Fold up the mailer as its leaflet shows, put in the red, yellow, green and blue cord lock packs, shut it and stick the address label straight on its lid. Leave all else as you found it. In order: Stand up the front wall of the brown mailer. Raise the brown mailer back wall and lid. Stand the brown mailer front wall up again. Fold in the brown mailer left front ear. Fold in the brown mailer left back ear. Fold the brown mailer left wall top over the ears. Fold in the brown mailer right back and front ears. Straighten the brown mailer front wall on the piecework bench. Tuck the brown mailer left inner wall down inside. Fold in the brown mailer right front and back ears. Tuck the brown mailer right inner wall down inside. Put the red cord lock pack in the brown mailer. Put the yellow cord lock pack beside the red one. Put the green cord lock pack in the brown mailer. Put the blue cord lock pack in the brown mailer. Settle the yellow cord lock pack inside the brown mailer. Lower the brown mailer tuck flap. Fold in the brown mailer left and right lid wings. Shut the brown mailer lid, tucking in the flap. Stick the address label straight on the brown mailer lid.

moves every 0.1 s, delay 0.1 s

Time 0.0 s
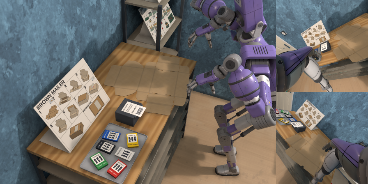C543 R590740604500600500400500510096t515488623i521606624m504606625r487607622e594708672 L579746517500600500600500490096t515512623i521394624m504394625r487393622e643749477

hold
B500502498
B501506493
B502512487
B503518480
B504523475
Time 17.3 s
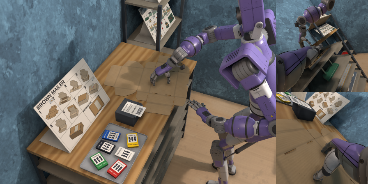C543 R538807602499600500401499485076t515501625i521589626m504593625r488594622e617755659 L593833553477588541542547423030t556396574i527356597m504347602r482355597e671771485

Rt500509500i500500499m500500499
Rt500503500i500504500m500502500 L497500506
Rt500500499i500505499m500503500 L495501513
R499504500t500494499i500507499m500504500 L493501518
R500503501t500493499 L494500519e492509505
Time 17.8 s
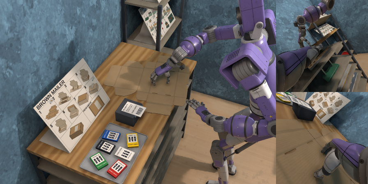C543 R538807602499600500401499485069t515505625i521588626m504590625r488594622e616755659 L592833555477588541542547423030t556396574i527356597m504347602r482355597e670772486

Rt500493499m500503500 L502500494e502496497
R501503500t500493499 L505500485
hold
hold
Rt500499500
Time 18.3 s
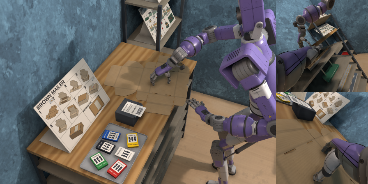C543 R538807602498600500401498485082t515497624i521594625m504594625r488594622e617755658 L592833556477588541542547423030t556396574i527356597m504347602r482355597e670772486

Rt500500501m500501501
R501504500t500501501
hold
R501505500500500500500t500501500
Rt500502500
hold
Rt500503500
hold
Rt500504500
hold
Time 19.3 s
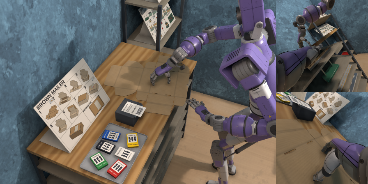C543 R538807602498600500401498485081t515497624i521594625m504594625r488594622e617755658 L592833556477588541542547423030t556396574i527356597m504347602r482355597e670772486

Rt500505500
Rt500505501
Rt500505501
Rt500505501 L498500504
Rt501506501 L495500512
L493500518e489509501
Rt501506501 L494500520e487509500
Rt501507501 L494500520
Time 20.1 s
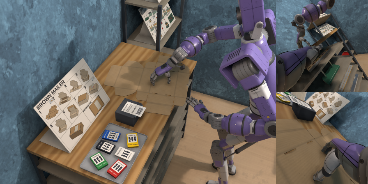C543 R538807602498600500401498485081t515498624i521594625m504594625r488594622e617755659 L590833560477588541542547423030t556396574i527356597m504347602r482355597e667775487

L494500520e491510507
L496498517e491508504
Rt501507501 L498495508
L500491501
R500504500t501508501 L501490499
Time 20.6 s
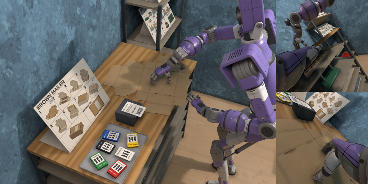C543 R538807602498600500401498485081t515498624i521594625m504594625r488594622e617756659 L588832570477588541542547423030t556396574i527356597m504347602r482355597e663779489

Rm501500500 L501489501
L500487503e503498500
L499486504
Rt501508501m500499500 L499487505r500498497e500500500
L498488506e498501500
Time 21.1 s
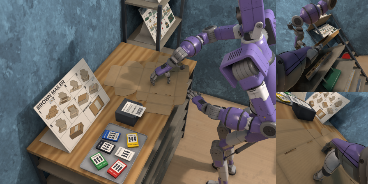C543 R538807602499600500401499485080t515500624i521594625m505595625r488594622e617755659 L588826570478588541543547423030t556396574i527356597m504347602r482357600e666778490

L497488506r500496495e497502501
L496489506e497503502
Rt502505500 L495489506r500494494e496504502
R500505500 L495491506r500494493e495504501
Rt502503500 L495492505e494503500
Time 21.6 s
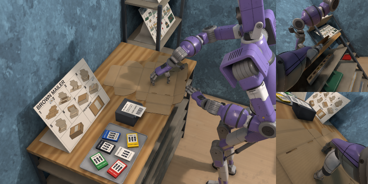C543 R538807602499600500401499485077t514502625i521594625m504594625r488594622e616755659 L587821573478588541543547423030t556396574i527356597m504347602r482358601e664779491

L496494504r499493491
R501504500t503500500 Lm500499499r499492489
R501505500t503499500 L499498501
Rt503498500 Lr498491488
Rt503497500 Lr498491487
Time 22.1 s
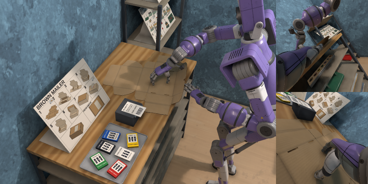C543 R537807602499600500401499485074t514504624i521594625m504594625r488594622e616755659 L586818575478588541543547423030t556396574i527356597m504347603r484359602e663780491

Rt504496500 Lr497491487
R501508499 Lr497491486
R502509499t504495500 Lr497491485
R502509499t504495500
R503510500 Lr498492486
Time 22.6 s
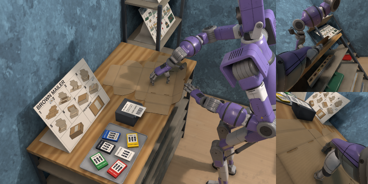C543 R537807602499600500401499485076t514503624i521594625m504593625r488594622e616755658 L586818575478589541543546422030t556396574i527356597m504346602r482357600e663780492

R503511500t504494500m500501500 Lr498490485
Lr499493491
Rt505493500
Lr499495495
Rt505492500m499502500
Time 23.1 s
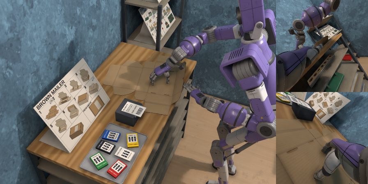C543 R537807602499600500401499484076t514502624i521594625m504593625r488594622e616755658 L585818575478589541543547422030t556396574i527356597m504346602r482354593e663780492

Lr498496495
Rt505491499 Lr498496496
R504512500
Rm501499500 Lr498497496
Rt506490498 Lr498496495
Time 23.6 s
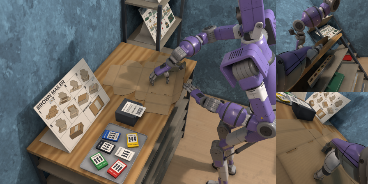C543 R537807602499600500401499484077t514502625i521594625m503595625r488594622e616755658 L585818575477588541542547423030t556396574i527356597m504346602r482353595e663780491

Lr498496495
Lr498496495
Rt504493499 L498498502r498497496e495502498
Rm500498501 L494494507500501500500r498498497e488506498
Rt503496500 L491492510e485508501
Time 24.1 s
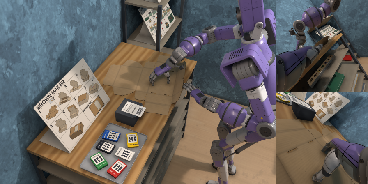C543 R537807602498600500401498484083t517496624i521594625m504595625r488594622e616755658 L585817576478588541542547423030t556396574i527356597m504346602r483354597e662781491

Rt502497500 L491492507
R504512500t502499500 L491494504
Rt501500500 L491495502
Rm501498501 L490495502
Rt501501500 L490495503r497495493
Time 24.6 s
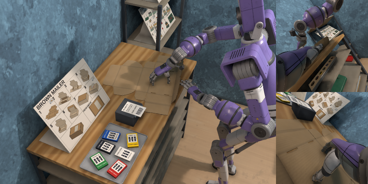C543 R537807602498600500401498485084t517496624i521594625m504595625r488594622e616756658 L582814578478588542542547422030t556396574i527356597m504346602r483357599e657784492

Rt501502500m501497501 L490496503500500500500
Rt500503500 L489497502r497495494
R503512500t500503501 L489497502r496496495
Rt500504501m501496501 L488497502
Rt499505501 L489499501r496496496
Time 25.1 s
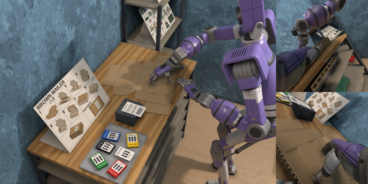C543 R537807602498600500401498485084t517496624i521594625m504595625r488594622e616756658 L577812579478588542541547422030t556396574i527356597m504346602r483355597e652786494

L490501501r495495494
Rt499506501m501495501 L491502501r495497496
Rt499507501 L491502502r495498497
Rt498507501 L491502502r495499498
Rt498508501 L493502501r495499499
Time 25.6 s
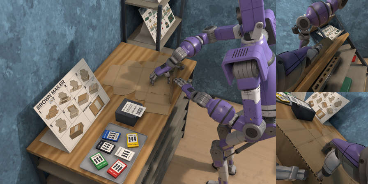C543 R537807602498600500401498485083t516496624i521594625m504595625r488594622e616756658 L572812580477588542541548422030t556396574i527356597m504346602r483352594e648788495

Rt498509501m501494501 L495501500
Lr496500500
Rt498510501 Lr496500500
Rt498511501
Rt497511501m501493501 Lr496501500
Rt497512501 L500502499r496502501
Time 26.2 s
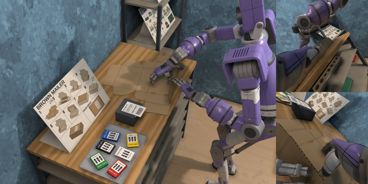C543 R537807602498600500401498485083t516497624i521594625m504596625r488594622e616756658 L571812581477588542541548422030t556396574i527356597m504346602r482353596e646789495

Rm502492500 L504501499r496501500
Rt497513501 L508501498
R502512501 L510502497r496500500
Rt498513501 L510502497r497500500
R501511501t498514501 L509503498r497501501e512496500
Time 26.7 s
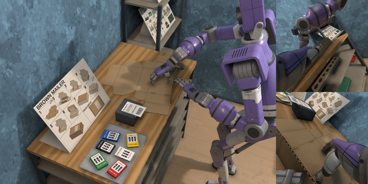C543 R537807601498600500401498485081t515497624i521594625m505593625r488594622e616756658 L575812580477588542541548422030t556396574i527356597m504346602r481353594e650787494

L509504498r498502502
Rt498515501m500495501 L509504498r499502503
L509504498
Rt498516501 L508505498r500502503
L505504499
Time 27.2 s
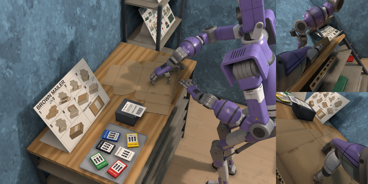C543 R537807601498600500401498485080t515498624i521594625m505593625r488594622e616756658 L581814578477588542541547422030t556396574i527356597m504346602r480354597e656784492

Rt498516501m500496501 Lr500502501
Lr501502501
Rt498516501 L499501500r501500499
Rt499516501 Lr501500500
Rm500497501
